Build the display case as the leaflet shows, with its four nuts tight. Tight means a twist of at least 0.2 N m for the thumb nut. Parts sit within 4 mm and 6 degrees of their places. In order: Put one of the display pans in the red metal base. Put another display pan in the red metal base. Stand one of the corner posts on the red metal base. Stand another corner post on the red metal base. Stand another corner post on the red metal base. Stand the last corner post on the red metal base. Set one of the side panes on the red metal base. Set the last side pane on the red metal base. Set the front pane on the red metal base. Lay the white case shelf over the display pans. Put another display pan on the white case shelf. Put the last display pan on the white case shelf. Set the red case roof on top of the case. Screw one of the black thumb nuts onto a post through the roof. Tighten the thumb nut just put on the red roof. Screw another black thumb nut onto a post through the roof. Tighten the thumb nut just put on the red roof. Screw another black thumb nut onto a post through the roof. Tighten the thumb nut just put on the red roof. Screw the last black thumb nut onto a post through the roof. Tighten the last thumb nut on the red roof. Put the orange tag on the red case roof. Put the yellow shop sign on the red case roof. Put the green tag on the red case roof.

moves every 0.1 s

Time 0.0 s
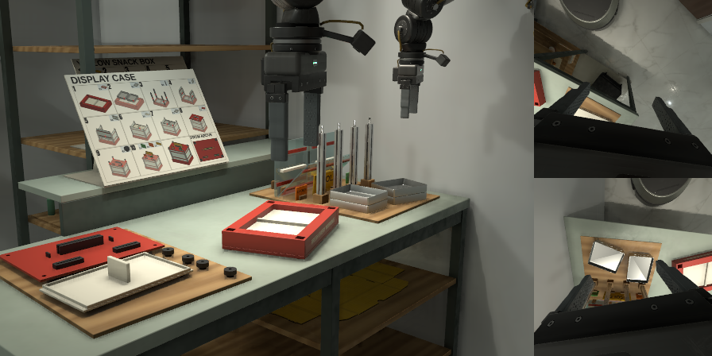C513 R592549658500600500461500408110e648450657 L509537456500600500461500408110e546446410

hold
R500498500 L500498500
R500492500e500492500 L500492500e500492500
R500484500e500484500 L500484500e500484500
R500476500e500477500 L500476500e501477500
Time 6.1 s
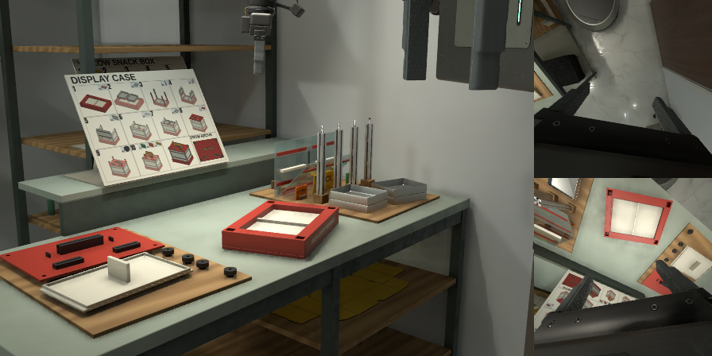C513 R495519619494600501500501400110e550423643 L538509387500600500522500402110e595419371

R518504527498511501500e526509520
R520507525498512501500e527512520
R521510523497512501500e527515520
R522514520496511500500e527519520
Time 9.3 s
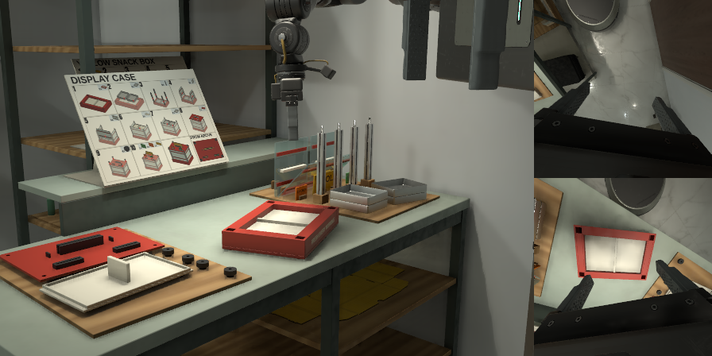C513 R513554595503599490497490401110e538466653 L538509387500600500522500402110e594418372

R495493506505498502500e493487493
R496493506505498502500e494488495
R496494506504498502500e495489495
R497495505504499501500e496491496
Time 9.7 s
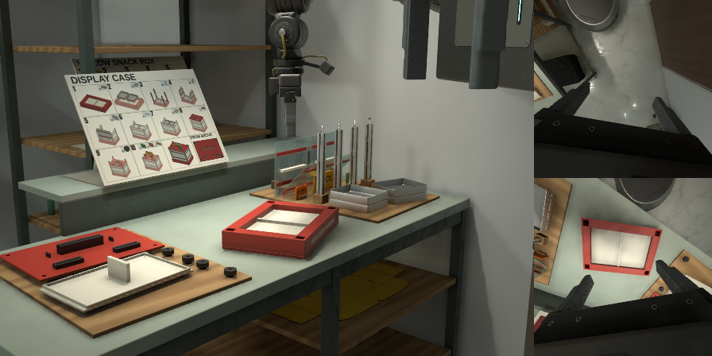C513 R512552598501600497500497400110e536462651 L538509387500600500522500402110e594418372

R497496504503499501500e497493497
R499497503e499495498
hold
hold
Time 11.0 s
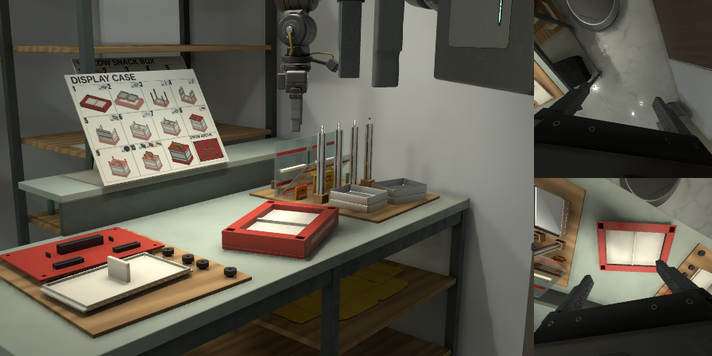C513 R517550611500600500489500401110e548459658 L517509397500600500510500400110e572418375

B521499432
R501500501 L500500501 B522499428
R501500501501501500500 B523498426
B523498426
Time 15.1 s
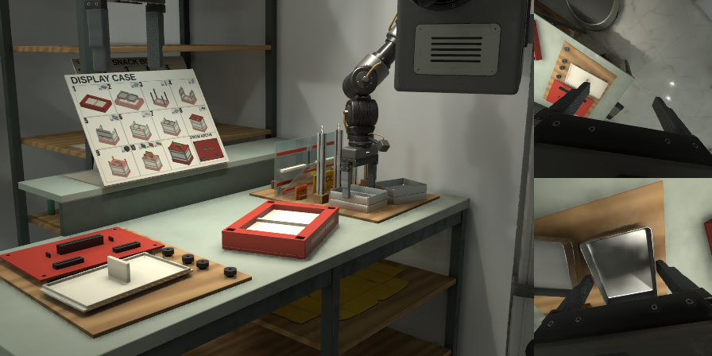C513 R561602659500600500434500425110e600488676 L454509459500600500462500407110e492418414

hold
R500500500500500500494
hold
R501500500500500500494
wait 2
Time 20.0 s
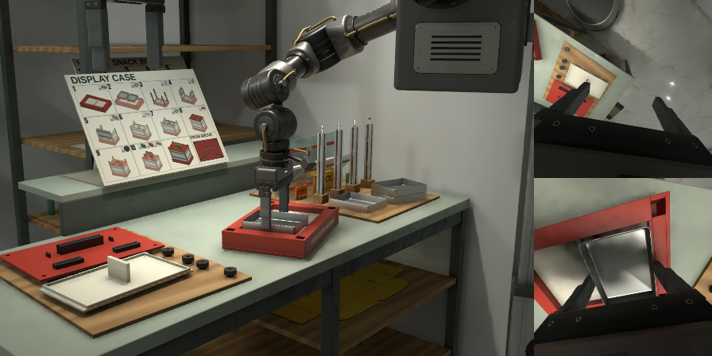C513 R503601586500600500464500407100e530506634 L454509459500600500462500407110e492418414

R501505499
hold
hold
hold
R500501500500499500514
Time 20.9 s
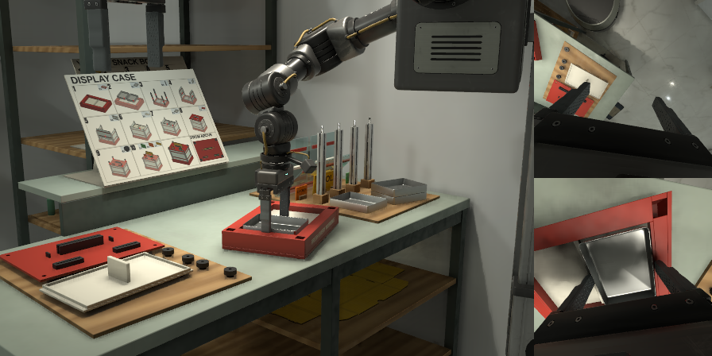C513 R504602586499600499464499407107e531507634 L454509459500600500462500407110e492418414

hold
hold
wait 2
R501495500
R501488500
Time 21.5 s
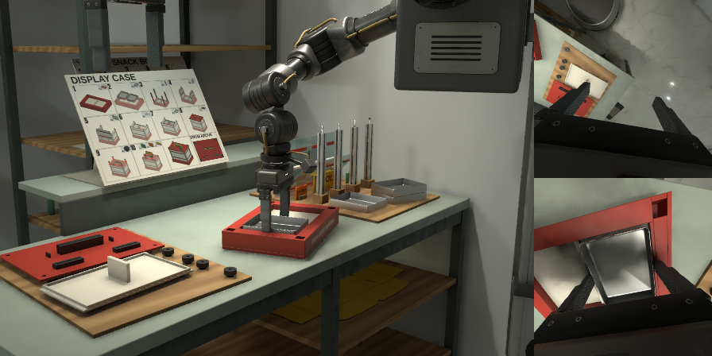C513 R504601586500600499464499407107e531507634 L454509459500600500462500407110e492418414

R500478501
R502473502
R508472511501502499500
R516475521500503499500e514489523
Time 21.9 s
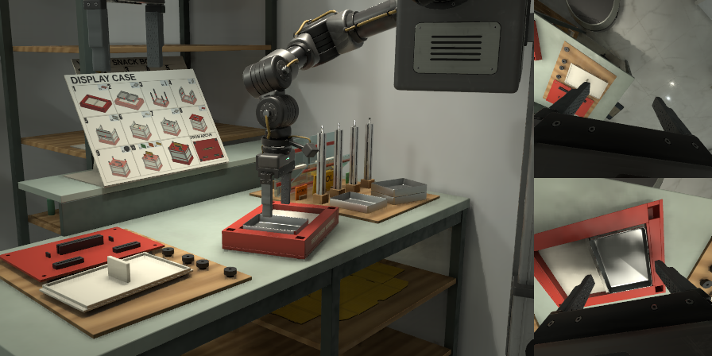C513 R505592587500600500464500407107e531501637 L454509459500600500462500407110e492418414

R523485533500505500500
R528496540500505500500e531493537
R532502544500506500500e532485536
R533502543500506500500e533482535
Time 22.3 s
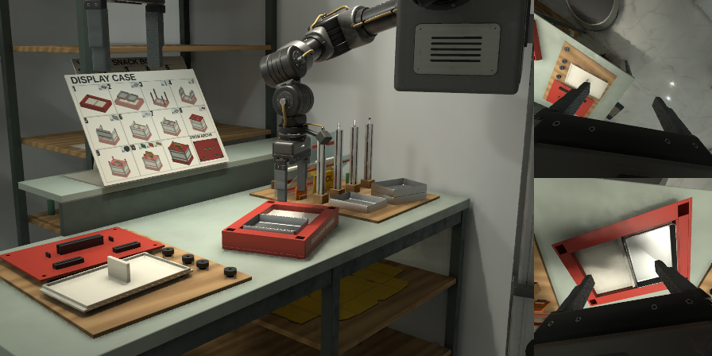C513 R515588601500600500457500410107e542497651 L454509459500600500462500407110e492418414

R534502541500506499500e539487534
R534502540500506499500e544494532
R534501541500506500500e547494530
R534501541500506500500
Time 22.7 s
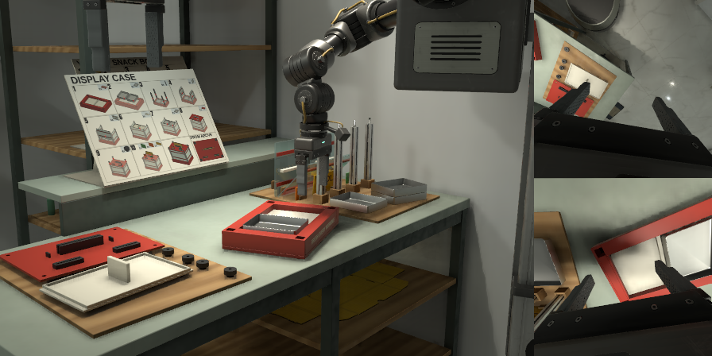C513 R527589616500600500451500413107e558493663 L454509459500600500462500407110e492418414

R534501541500505500500
R534501541500505500500
R535502542500506500500
R534501541500506500500
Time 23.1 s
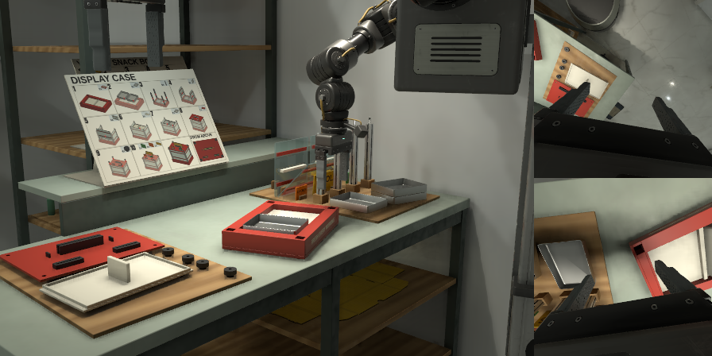C513 R542589634500600500443500418107e579491672 L454509459500600500462500407110e492418414

R534501542500506500500
R533502542500506500503e549488508
R531505539500506500500
R527509536500505500500
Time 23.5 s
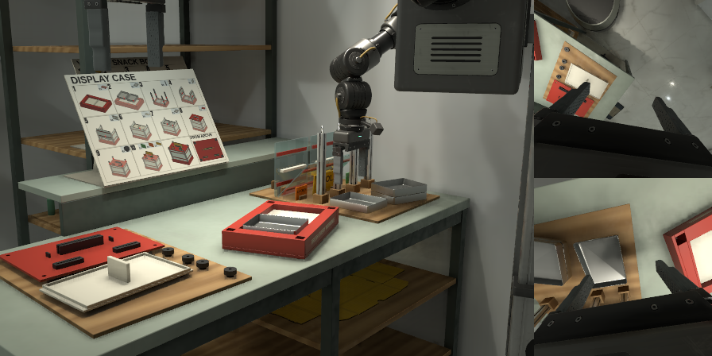C513 R555590650500600500437500422110e599487676 L454509459500600500462500407110e492418414

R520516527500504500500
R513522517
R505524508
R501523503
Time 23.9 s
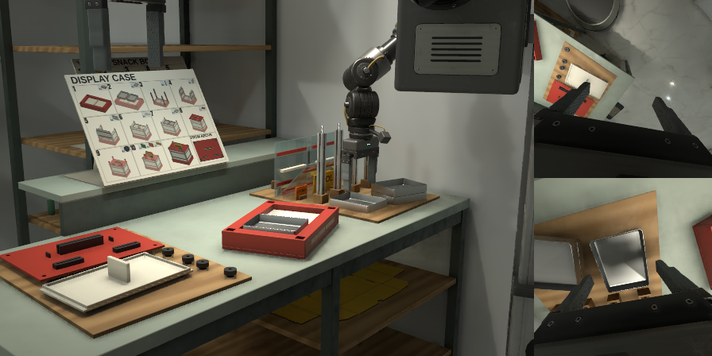C513 R561598658500600499434499425110e605489676 L454509459500600500462500407110e492418414

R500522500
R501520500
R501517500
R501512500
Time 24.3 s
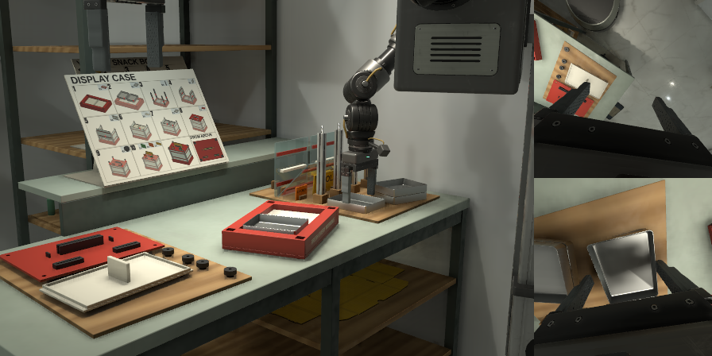C513 R561606658499600499434499425109e602492675 L454509459500600500462500407110e492418414

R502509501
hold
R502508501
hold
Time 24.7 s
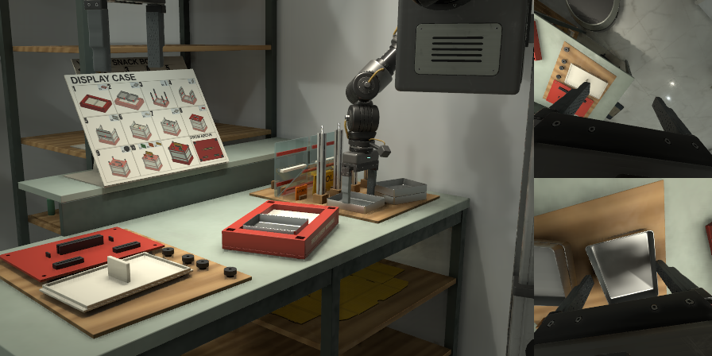C513 R561606658497600498434497425109e604493675 L454509458500600500462500407110e492418414

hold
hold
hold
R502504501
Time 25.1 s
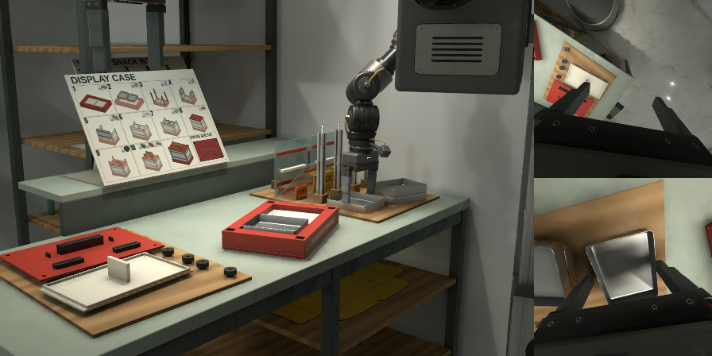C513 R561606658497600498434496425109e604493675 L454509458500600500462500407110e492418414

R502500501
R501495501
R500492500
R498492498
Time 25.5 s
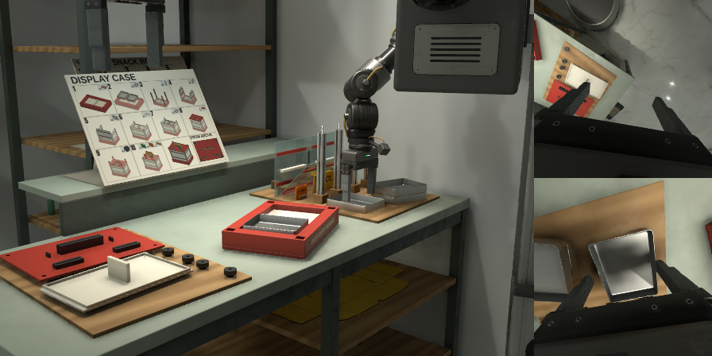C513 R561604658499600499434499425110e603492675 L454509459500600500462500407110e492418414

R496495497501500499500
R495498497
R495499498e492498500
R497500499
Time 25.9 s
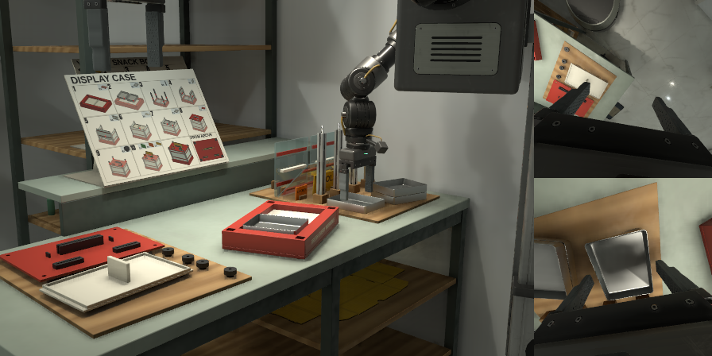C513 R559603657500600500434500425110e601492675 L454509459500600500462500407110e492418414

hold
hold
hold
R500503500
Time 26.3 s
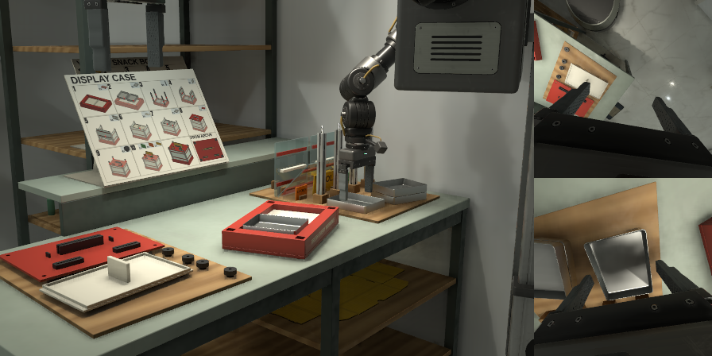C513 R559603657500600500434500425110e601491675 L454509459500600500462500407110e492418414

R500507501
R499509501
R499509501
R499508501
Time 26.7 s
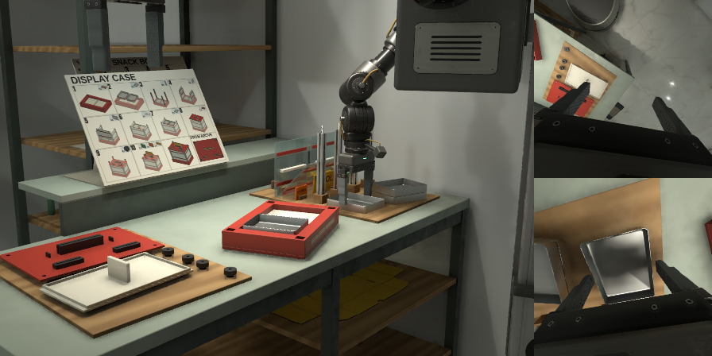C513 R559607658500600500434500425110e599493675 L454509459500600500462500407110e492418414

R500506501
hold
hold
hold
R500500500500500500494
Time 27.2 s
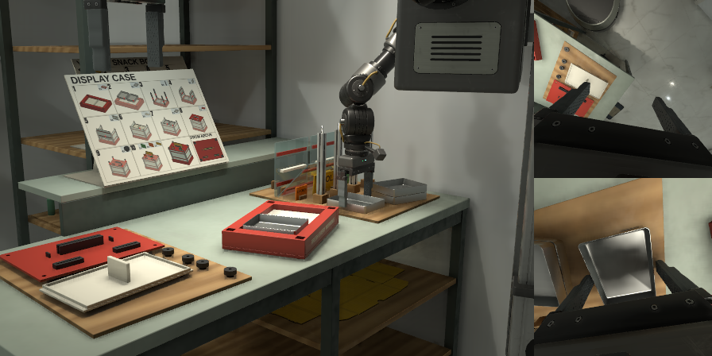C513 R559608658500600500434500425110e599494674 L454509459500600500462500407110e492418414

hold
hold
R500500499500500500494
hold
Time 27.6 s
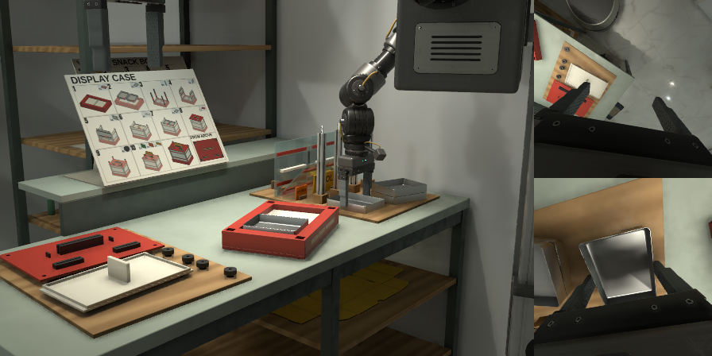C513 R559608658500600500434500425100e599494674 L454509459500600500462500407110e492418414

R500500500500500500494
R500500500
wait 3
R500494500
R500488500
R500480500
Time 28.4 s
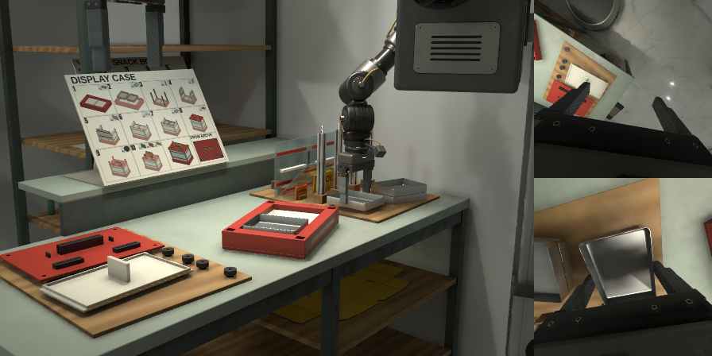C513 R558605658500600500434500425100e600493675 L454509459500600500462500407110e492418414

R501475500
R500472498
R498473496
R495476493500499500500
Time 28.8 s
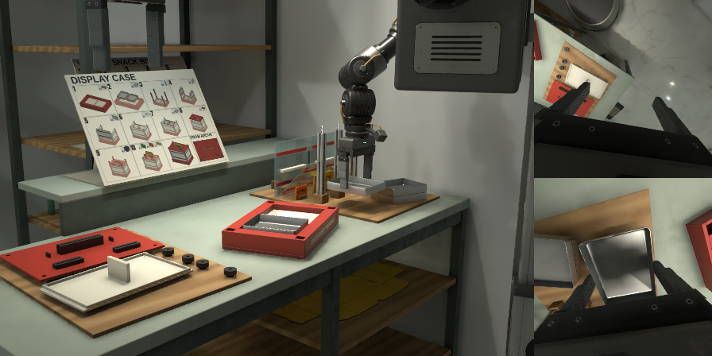C513 R558594657500600500434500425100e603488676 L454509459500600500462500407110e492418414

R492481491500498500500
R488487488500497500500
R484492485500496500500
R478496480500495500500e470501498
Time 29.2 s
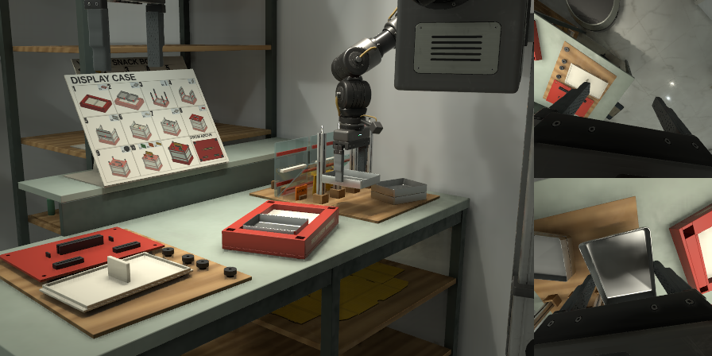C513 R554590653500600500437500422100e600487676 L454509459500600500462500407110e492418414

R473498474500494500500
R469500469500493500500
R467500466500492500500
R467501466500492499500
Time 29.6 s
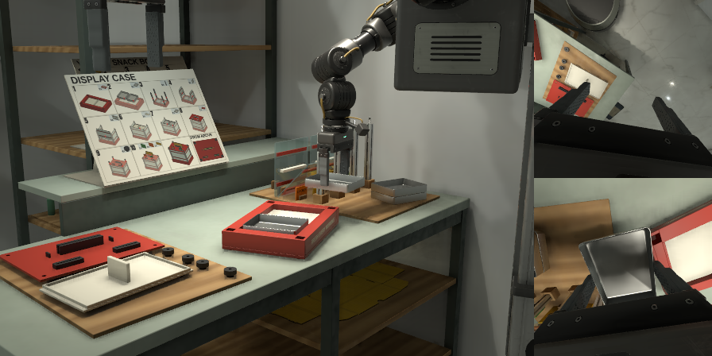C513 R542590641500600500444500417100e584489674 L454509459500600500462500407110e492418414

R467501466500492500500
R467501466500492500500e453506483
R469501466500493500500e455505481
R470500468500493500500e458504481
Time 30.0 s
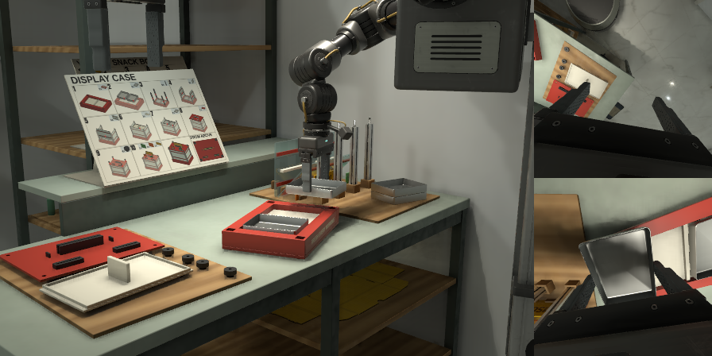C513 R529590628500600500454500411100e565492667 L454509459500600500462500407110e492418414

R470500471500494500500e462504480
R473500474500494500500
R477501477500495500500
R483504481500496500500
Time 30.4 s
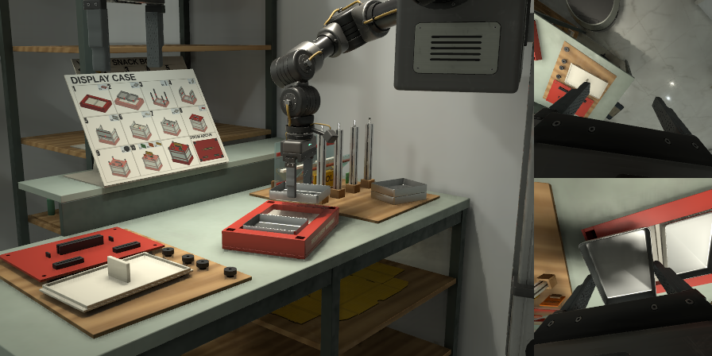C513 R518591616501600500461500408100e552494660 L454509459500600500462500407110e492418414

R487506485500497501500
R491510490
R495514493
R498513497500499500500
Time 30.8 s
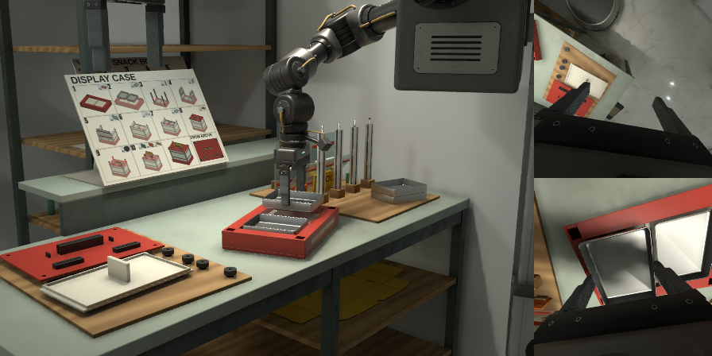C513 R515595612500600500463500407100e547497655 L454509459500600500462500407110e492418414

R499509498
R500505499
R500502500
hold
hold
